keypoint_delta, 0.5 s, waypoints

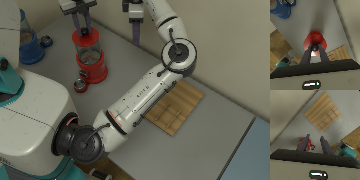R 2 658 686, 0 100 0, 0 0 -100, 50. L -213 712 777, 0 100 0, 87 0 49, 31. Base. Camera 996, 0 83 56, 100 0 0

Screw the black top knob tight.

R500500500 L500500499493500452503500552 B500500500
